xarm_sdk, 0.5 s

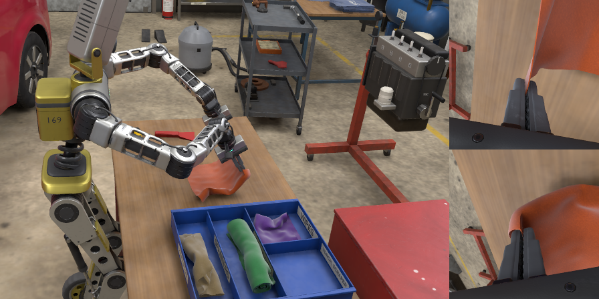R 586 -100 116, 49 3 -87, -87 -3 -49, 2. L 586 135 127, 49 0 -87, -87 1 -49, 2. Base. Camera 67 -1705 1130, 24 84 -49, 97 -23 7
right.set_servo_cartesian([585.7, -99.7, 115.5, -150.6, 0.8, -87.6])
right.set_gripper_position(18)
left.set_servo_cartesian([585.9, 134.9, 127.3, -150.6, 0.1, -90.3])
left.set_gripper_position(14)
base.move(0.0, 0.0, 0.0)

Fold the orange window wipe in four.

right.set_servo_cartesian([587.0, -99.6, 115.6, -150.2, 0.9, -87.5])
right.set_gripper_position(0)
left.set_servo_cartesian([587.8, 135.0, 127.3, -150.5, 0.2, -90.3])
left.set_gripper_position(15)
base.move(-0.2, 0.0, 0.0)
